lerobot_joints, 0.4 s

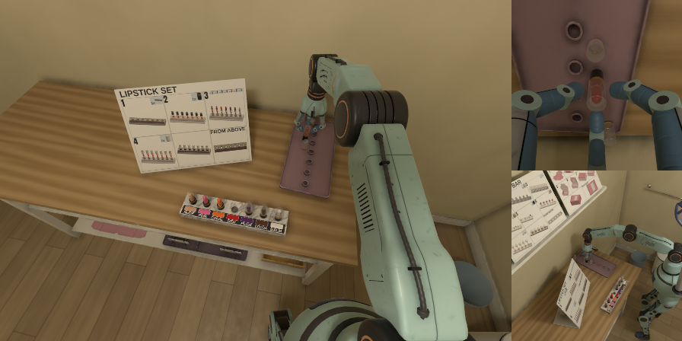R joints 2 66 43 0 66 -47, 683 -28 80, 0 0 -100, 70 71 0, 32, tips 0 -24 146, 21 12 146, -21 12 146. Torso joints 305. Base. Head -3 56. Camera 41 207 746, 56 -3 -83, -5 -100 0
{"j1.pos": 2.2, "j2.pos": 65.6, "j3.pos": 42.8, "j4.pos": 0.0, "j5.pos": 65.8, "j6.pos": -47.5, "grip.pos": 23, "thumb_x.pos": 0.0, "thumb_y.pos": -24.3, "thumb_z.pos": 146.4, "index_x.pos": 20.9, "index_y.pos": 12.0, "index_z.pos": 146.5, "middle_x.pos": -20.8, "middle_y.pos": 12.1, "middle_z.pos": 146.3, "t1.pos": 305.1, "forward.pos": 0.0, "left.pos": 0.0, "turn_left.pos": 0.0, "pan.pos": -2.8, "tilt.pos": 56.0}

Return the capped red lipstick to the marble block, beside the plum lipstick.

{"j1.pos": 2.2, "j2.pos": 65.9, "j3.pos": 42.9, "j4.pos": 0.0, "j5.pos": 65.5, "j6.pos": -47.5, "grip.pos": 23, "thumb_x.pos": 0.0, "thumb_y.pos": -24.2, "thumb_z.pos": 146.4, "index_x.pos": 21.0, "index_y.pos": 12.2, "index_z.pos": 146.4, "middle_x.pos": -20.7, "middle_y.pos": 12.1, "middle_z.pos": 146.4, "t1.pos": 305.2, "forward.pos": 0.0, "left.pos": -0.1, "turn_left.pos": 0.0, "pan.pos": -2.8, "tilt.pos": 56.0}
